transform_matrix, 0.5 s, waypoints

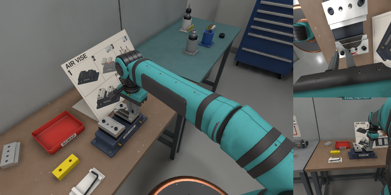R 393 -211 967, 0 0 -100, 96 -27 0, 21. Camera 165 256 1525, 25 -69 -68, -94 -34 0
matrix: 0.267 0.964 0.005 0.393 0.964 -0.268 0.003 -0.211 0.004 0.004 -1.000 0.967; gripper: 0.021

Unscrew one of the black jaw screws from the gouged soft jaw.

matrix: 0.981 0.194 -0.001 0.393 0.194 -0.981 -0.001 -0.211 -0.001 0.001 -1.000 0.967; gripper: 0.000
